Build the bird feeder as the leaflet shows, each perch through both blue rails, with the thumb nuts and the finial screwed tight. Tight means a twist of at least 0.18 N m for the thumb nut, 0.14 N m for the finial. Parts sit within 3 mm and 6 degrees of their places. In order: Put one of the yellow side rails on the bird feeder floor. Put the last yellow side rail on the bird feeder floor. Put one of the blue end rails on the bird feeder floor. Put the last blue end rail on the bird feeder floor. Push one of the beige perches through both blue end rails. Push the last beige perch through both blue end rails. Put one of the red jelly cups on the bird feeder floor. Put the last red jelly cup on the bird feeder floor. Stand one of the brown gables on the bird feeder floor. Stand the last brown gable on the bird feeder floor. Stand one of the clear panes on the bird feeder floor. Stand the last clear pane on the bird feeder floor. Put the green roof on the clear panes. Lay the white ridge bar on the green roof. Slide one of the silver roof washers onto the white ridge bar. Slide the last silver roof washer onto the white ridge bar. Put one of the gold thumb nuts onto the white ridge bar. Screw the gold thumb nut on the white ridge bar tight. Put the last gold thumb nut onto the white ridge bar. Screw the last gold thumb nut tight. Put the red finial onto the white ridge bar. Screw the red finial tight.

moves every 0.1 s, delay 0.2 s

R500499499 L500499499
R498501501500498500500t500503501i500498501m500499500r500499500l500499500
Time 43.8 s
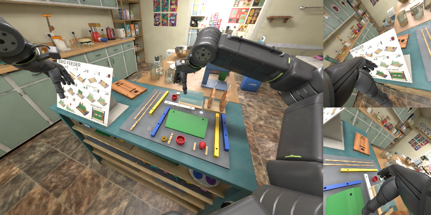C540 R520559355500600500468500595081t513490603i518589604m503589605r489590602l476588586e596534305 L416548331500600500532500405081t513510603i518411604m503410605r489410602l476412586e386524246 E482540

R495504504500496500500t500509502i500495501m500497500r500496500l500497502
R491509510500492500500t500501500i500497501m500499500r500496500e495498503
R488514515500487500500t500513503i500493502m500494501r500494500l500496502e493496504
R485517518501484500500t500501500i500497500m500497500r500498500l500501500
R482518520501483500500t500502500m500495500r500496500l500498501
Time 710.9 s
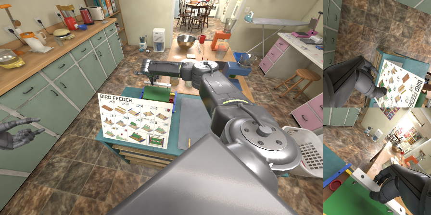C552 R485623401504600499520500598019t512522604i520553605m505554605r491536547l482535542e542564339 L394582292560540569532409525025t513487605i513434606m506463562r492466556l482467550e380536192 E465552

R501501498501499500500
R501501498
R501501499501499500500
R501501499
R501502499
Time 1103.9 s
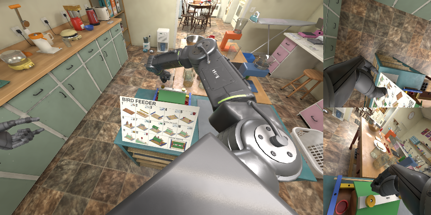C552 R503622403500600500573500568000t513537604i520542605m506541605r492534549l482534545e538547340 L394581292560540569532409525025t513487605i513434606m506463562r492466556l482467550e380535192 E465552

Ri498495498
Rt500509497
Rt500507497i499495498m499497498
Rr500500501l500499501
Rt501508498i500497499m499498499r500500502l500499502
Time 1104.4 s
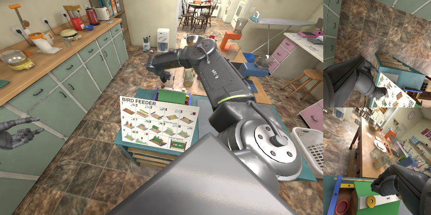C552 R503623404500600500573500568000t513536604i519540605m506540605r491535548l482535544e538547340 L394581292560540569532409525025t513487605i513434606m506463562r492466556l482467550e380535192 E465552

Rt501511496i499496498m499496498
Rr501500500l501500500
Rt501508497i499500500m500498499
Rt501503499i501504502m500499500
Rt500489502i503517504m501508502r500496505l501499502
Rt499471503i501532503m501525504r499500530l502496517
Rt498463501i499540499m501542502r497527551l500507538
Rt500465497i496532496m498541498r496555546l495537543
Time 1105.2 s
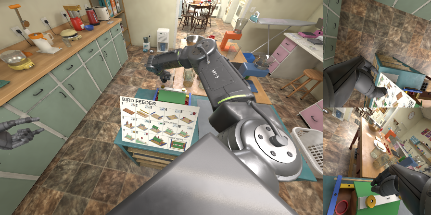C552 R503623404500600500573500568002t513533605i522550608m505544606r492532552l483533546e538547340 L394581292560540569532409525025t513487605i513434606m506463562r492466556l482467550e380535192 E465552

Rt501476496i497516497r497556524l492555526
Ri497508498r500535503
Rr501513498l498522495
Rl500509496
Rt500506501i500498500m500496500r500498499l500498501
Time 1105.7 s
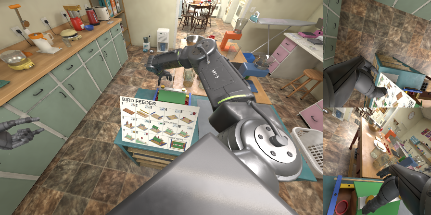C552 R503623404500600500573500568081t513491604i518586605m504589605r489588603l476581589e538547340 L394581292560540569532409525025t513487605i513434606m506463562r492466556l482467550e380535192 E465552

R500499498500499500500t500512501i500492500m500491500r500491500l500494503
R500500498500498500500t500515501i500489500m500488500r500489500
R500500498500496500500t500512500m500488500r500488500l500491503
R501500498500494500500t500510500i500492499m500488500r500489500l500490502
R501499498500492500500t499505500i500496500m500490500r500490500l500496501
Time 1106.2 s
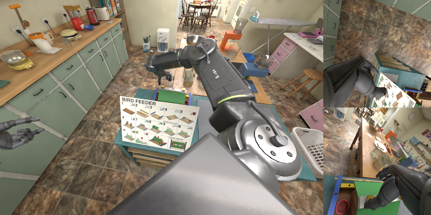C552 R503623403500600500572500570063t513503605i517577606m504580605r489580602l477579590e538547340 L394581292560540569532409525025t513487605i513434606m506463562r492466556l482467550e380535192 E465552

R501500497500490500500t500504500i500495500m500495500r500495500l500496500
R501500497500488500500i500499500m500501500r500496500
R500500497500487501500t500507499i500497500m500501500
R499499497500485501500t500501500i500497500m500498500
R499499496500484501500t500503500m500498500
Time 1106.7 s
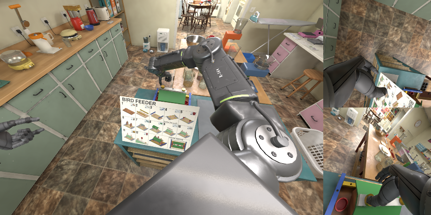C552 R503623403501600500561500579047t513510605i517570605m504570605r489569602l477570592e542546340 L394581292560540569532409525025t513487605i513434606m506463562r492466556l482467550e380535192 E465552

R498500496500482500500t500497500m500498500e517505499
R499500496500482500500t500498500m500499500
R500501496500481500500
R499501496500480501500
R499501496500479501500
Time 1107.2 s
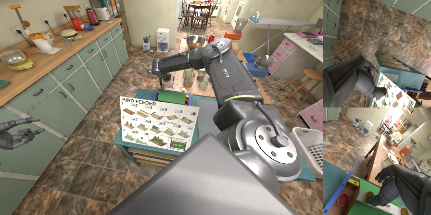C552 R502624402501600500539500592044t513511604i517568605m504568605r489568602l477569592e549547339 L394582292560540569532409525025t513487605i513434606m506463562r492466556l482467550e380536192 E465552

R500500496500479500500
R500500495500479500500e518507497
R500500496500479500500
R500501496500479501500
R500501496500479501500
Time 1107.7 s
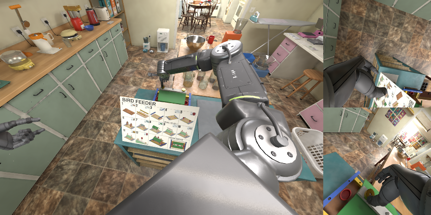C552 R502624400501600500507500600044t513511604i517568605m504568605r489568602l477569592e557548338 L394582292560540569532409525025t513487605i513434606m506463562r492466556l482467550e380536192 E465552

R499501495500479501500
R499500496500480500500
R499501496500480500500
R500501496500481500500
R500501496500482501500
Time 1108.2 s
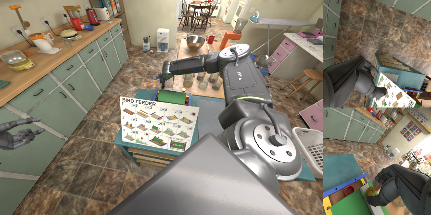C552 R501625399501600500475500597044t513511604i517568605m504568605r489568602l477569592e563549337 L394582292560540569532409525025t513487605i513434606m506463562r492466556l482467550e380536192 E465552

R500500497500483501500
R500500497500484501500
R500500497500485500500
R500500496500487500500
R500499496500489500500
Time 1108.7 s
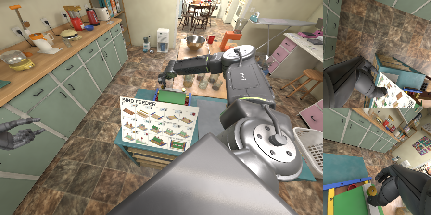C552 R500626398500600500450500587044t513511604i517568605m504568605r489568602l477569592e566550336 L394582292560540569532409525025t513487605i513434606m506463562r492466556l482467550e380536192 E465552

R500499497500491501500
R500499498500492501500
R500499498500495500500
R500499498500497500500
R500499498500498500500
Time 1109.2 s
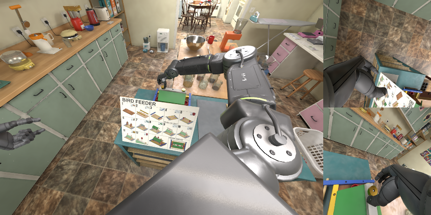C552 R500626397500600500437500578044t513511604i517568605m504568605r489568602l477569592e567550335 L394582292560540569532409525025t513487605i513434606m506463562r492466556l482467550e380536192 E465552

hold
hold
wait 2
R501500498
R501501498
R501503497
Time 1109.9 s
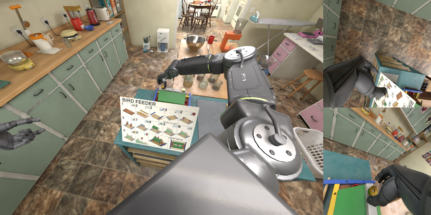C552 R500626397500600500435500576044t513511604i517568605m504568605r489568602l477569592e568550335 L394582292560540569532409525025t513487605i513434606m506463562r492466556l482467550e380536192 E465552

R501504497
R501505497
R501505498
R501504498
R501503498
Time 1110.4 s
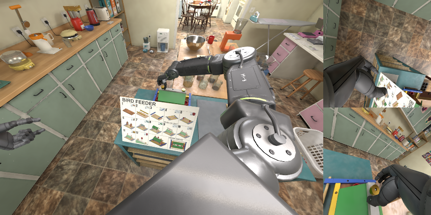C552 R500628396500600500435500576044t513511604i517568605m504568605r489568602l477569592e568551335 L394582292560540569532409525025t513487605i513434606m506463562r492466556l482467550e380536192 E465552

hold
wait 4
R500500499
Rt500503500i500497500m500497500r500497500l500498500
R501500499t500505500i500495500m500495500r500495500l500495500
Rr500495500
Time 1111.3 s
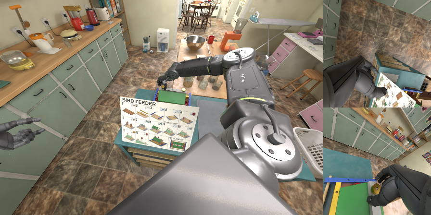C552 R501629396500600500435500576044t513511604i517568605m504568605r489568602l477569592e567551335 L394582292560540569532409525025t513487605i513434606m506463562r492466556l482467550e380536192 E465552

Rt500505500i500495500m500495500r500495500l500495500
Rt500504500i500495500m500495500r500495500l500495500
Rt500504500i500495500m500495500r500495500l500495500
Rt500504500i500495500m500495500r500495500l500495500
Rt500504500i500495500m500495500r500495500l500495500
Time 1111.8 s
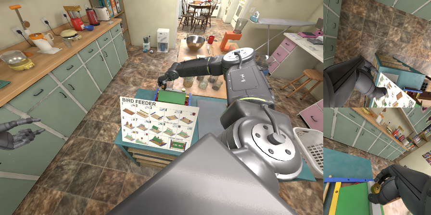C552 R501629396500600500435500576031t513517605i517561605m504561605r489561602l477563592e567552335 L394582292560540569532409525025t513487605i513434606m506463562r492466556l482467550e380536192 E465552

Rt500504500i500495500m500495500r500494500l500495500
Rt500505500i500495500m499500500r500494500l500494500
Rt500502500i500495500r500494500l501494500
Rt500502499i500499499m500498499
Rt500506498i500498499m500495499
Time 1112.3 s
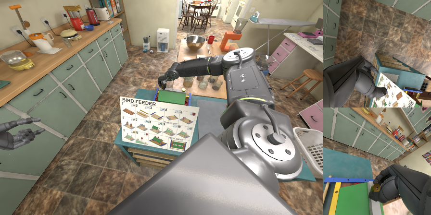C552 R501629396500600500435500576021t513522605i517554606m504556606r489553602l476555592e567552335 L394582292560540569532409525025t513487605i513434606m506463562r492466556l482467550e380536192 E465552

Rt500505499m501496499
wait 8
Rt500508498i500496499m500495499
Rt501513496i500493498m500494498
Rt501515496i500492498
Rm500493498r500499500l500499500
hold
hold
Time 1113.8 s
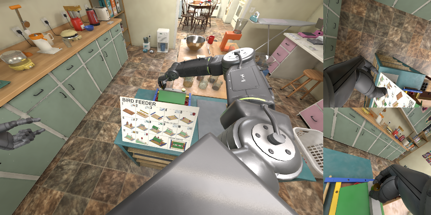C552 R501629396500600500435500576017t514524604i518552605m504556606r489549602l477550592e567552335 L394582292560540569532409525025t513487605i513434606m506463562r492466556l482467550e380536192 E465552

Rt499513496m500492497
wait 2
Rt499506498i500497499m500496499
Rt501500500i500501500m501500500
Rt500499500m500501500r500501500l500501500
Rt500499500i500502500m500502500r500502500l500502500
Rt499498500i500502500m500502500r500503500l500503500
Rt500497500i500503500m500503500r500504500l500504500
Rt499491500i500511500m500507500r500511500l500512500
Rt499489500i499514500m500510499r500515500l500514500
Rm500507499
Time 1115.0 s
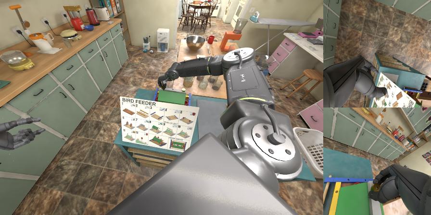C552 R501629396500600500435500576024t514521604i518555605m503560606r489551602l477553592e567552335 L394582292560540569532409525025t513487605i513434606m506463562r492466556l482467550e380536192 E465552

Rt499495500i500505500r500509500l500508500
Ri500501500l500505500
hold
hold
R501499499
R502499500
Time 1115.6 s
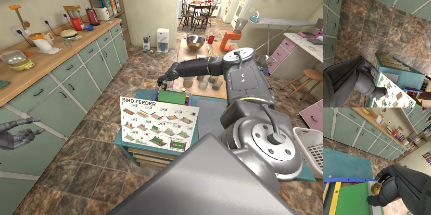C552 R501629396500600500435500576044t513511604i518567605m503568605r489567602l477570592e567552335 L394582292560540569532409525025t513487605i513434606m506463562r492466556l482467550e380536192 E465552

hold
R502499500
hold
hold
hold
hold
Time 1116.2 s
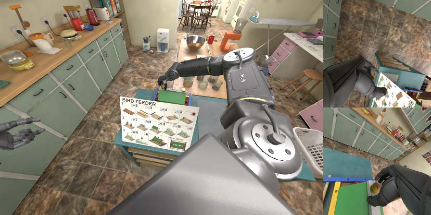C552 R501629397500600500435500576044t513511604i518567605m503568605r489568602l477570592e568552335 L394582292560540569532409525025t513487605i513434606m506463562r492466556l482467550e380536192 E465552

hold
R501499499500501500500
R501500499500502500500t500504500i500497500m500497500r500497500l500499500
Rt500506500i500495500m500495500r500495500l500496500
Ri500495500r500495500
R500499499t500505500i500495500m500495500r500495500l500497500
Rt500504500i500495500m500495500r500494500l500497500
Rt500504500i500495500r500494500l500496500
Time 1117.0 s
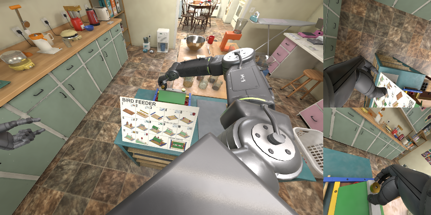C552 R501629397500600500437500577036t513515605i518563605m503564605r489563602l477567592e567552335 L394582292560540569532409525025t513487605i513434606m506463562r492466556l482467550e380536192 E465552

Rt500504500i500495500m500495500r500494500
Rt500504500i500495500m500495500r500494500l500496500
Rt499504500i500495500r500494500l500496500
Rt499504500i500499500m500495500r500494500l500496500
Rt499500500m500498500r500494500l500495500
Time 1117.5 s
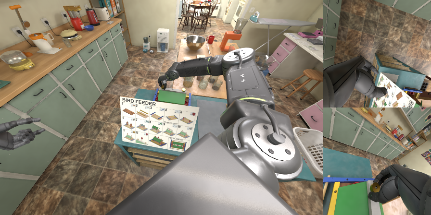C552 R501629397500600500437500577023t513521605i518556605m503557605r489555603l477562592e567552335 L394582292560540569532409525025t513487605i513434606m506463562r492466556l482467550e380536192 E465552

Rt501513497i500493498m500497499r500498500l500492500
Rt503525490i499486495m500495497
Rt503525490i499486495m500494497
Rt503525490i499485495m500493497r500499500l500497500
Ri500484495m501492498
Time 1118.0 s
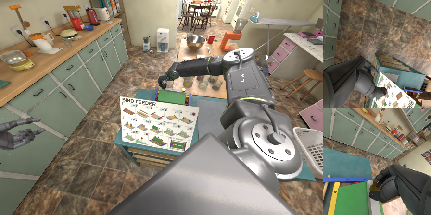C552 R501629397500600500437500577019t513523604i518555605m503554605r489549603l477553592e567552335 L394582292560540569532409525025t513487605i513434606m506463562r492466556l482467550e380536192 E465552

Ri500483494
Rt503525490m501492497
R500499499500503500500t503526489i498483494
R500500499500509500500t503527489i498483494
R500500499500514500500t503528488i498482494
R500500499501516500500m500492497
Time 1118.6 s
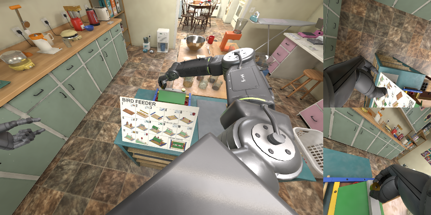C552 R501629397500600500438500579017t513524604i518555605m503554605r489548603l477550592e567552335 L394582292560540569532409525025t513487605i513434606m506463562r492466556l482467550e380536192 E465552

R500500499501514500500t506530486i499481493m500491496
Rt507531486
Rt509533485i499480492m501489496
hold
Rt510532484
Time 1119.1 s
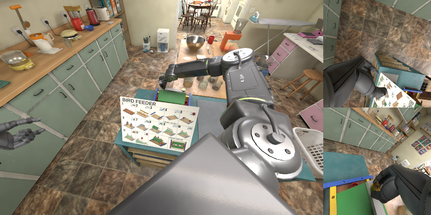C552 R501629397500600500454499589017t509525604i518554605m503554605r489548603l477550592e567552336 L394582292560540569532409525025t513487605i513434606m506463562r492466556l482467550e380536192 E465552

hold
R501500500500504500500
R501500500500509500500
R501501499500511500500
R501501499t511532484m500489495
hold
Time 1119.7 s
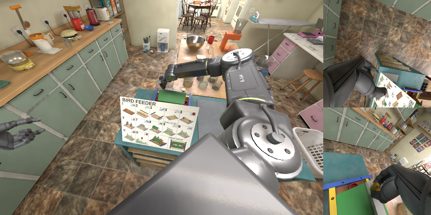C552 R501629397500600500459499591017t509525604i517554605m504555605r489548603l477550592e567552336 L394582292560540569532409525025t513487605i513434606m506463562r492466556l482467550e380536192 E465552

hold
Rt513532484
hold
Rt508517495i500490497m500494498
Rt499500500i500499500m500500501
Rt500499500i500501500m500501500r500501500l500501500
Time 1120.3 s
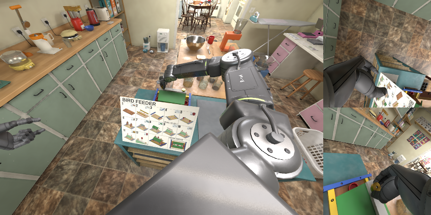C552 R501629397500600501463499593017t509525604i517554605m503555605r489548603l477550592e566553336 L394582292560540569532409525025t513487605i513434606m506463562r492466556l482467550e380536192 E465552

Rt500499500i499502500m500502500r500502500l500502500
Rt501499500i499502500m500502500r500503500l500503500
Rt500498500i499503500m500503500r500504500l500504500
Rt502491500i500508500m500508500r500510500l500510500
Rt503487500i500512499m500512499r500515500l500516500
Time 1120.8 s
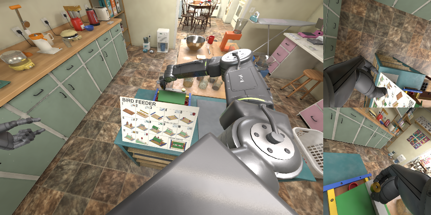C552 R501630397500600500463500593022t508522604i517557606m503557606r489550603l477552592e566553336 L394582292560540569532409525025t513487605i513434606m506463562r492466556l482467550e380536192 E465552

Rt504490500i501510499m500508499
Rt503495500i501505500m500504500r500510500l501509499
hold
hold
R501498499l500501500
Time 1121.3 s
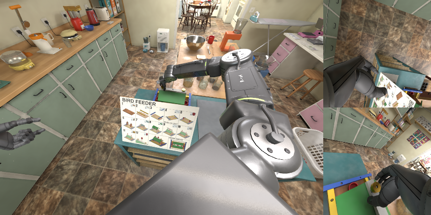C552 R501630397500600500463500593045t512511604i518568605m503568605r489566603l477568592e566553336 L394582292560540569532409525025t513487605i513434606m506463562r492466556l482467550e380536192 E465552

hold
hold
hold
R500499499
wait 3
R500499499499485500500
R500499499499472500500
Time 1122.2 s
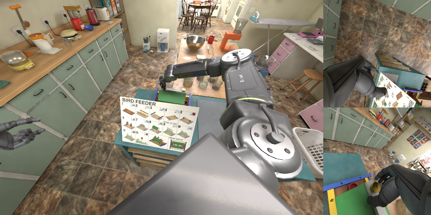C552 R501629397500600500463500593045t512510604i518568606m503568605r489568603l477570592e566552336 L394582292560540569532409525025t513487605i513434606m506463562r492466556l482467550e380536192 E465552

R501499500500474500500
hold
hold
hold
hold
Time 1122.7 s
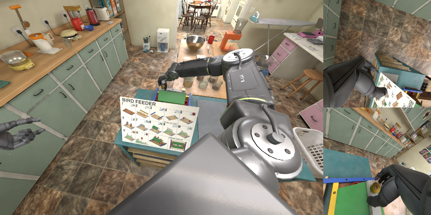C552 R501629397500600500440500580045t512510604i518568606m503568605r489568603l477570592e567552335 L394582292560540569532409525025t513487605i513434606m506463562r492466556l482467550e380536192 E465552

Rt500503501i500497500m501497500r500497500l500497500
Rt500506501i500495500m501495500r500495500l500495500
Rt500505500i500495500m500495500r500495499l500495500
Rt500505500i500494500m500495500r500494499l500495500
Rt500505500i500494500m500495500r500494500l500495500
Rt500504500i500494500m500495500l500495500
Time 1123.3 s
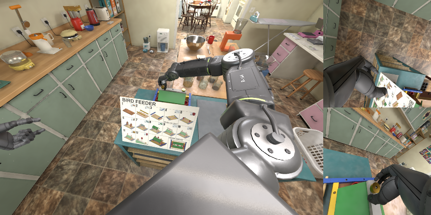C552 R501630397500600500440500580035t513515605i518563606m503563605r489563602l477565592e567552335 L394582292560540569532409525025t513487605i513434606m506463562r492466556l482467550e380536192 E465552

Rt500505500i500494500m500495500r500495500l500495500
Rt500505500i500494500m500495500r500495500l500495500
Rt500505500i500494500m500495500r500494500l500495500
Rt500501500i500498500m500495500r500495500l500495500
Rm500497500r500495500l500495500
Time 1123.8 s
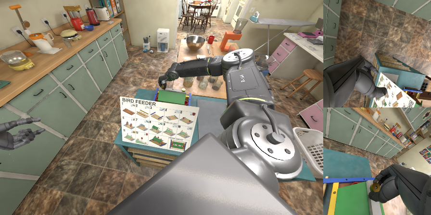C552 R501629397500600500440500580022t513521605i518555606m503555605r489555602l477557592e567552335 L394582292560540569532409525025t513487605i513434606m506463562r492466556l482467550e380536192 E465552

Rt501514496i499491497m500497498r500495500l500494500
Rt503528490i499484495m500494497
Rt503529489i499484494
Rt503526490
Ri499483494m501493497r500499500l500499500
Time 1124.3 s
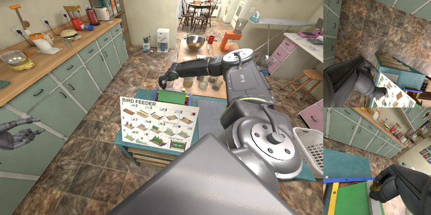C552 R501630397500600500440500580018t512523604i518554606m503553605r489548602l477550592e567552335 L394582292560540569532409525025t513487605i513434606m506463562r492466556l482467550e380536192 E465552

Rt503526490i499482494
Rt503526489m501492497
R500499499500503500500t503527489i498481493m500492497
R500499498500511500500t504531486i497480492m500491496
R500499498500518500500
R500499499500522500500t505531485i498479491
R501499499501518500500t507532485m501490496
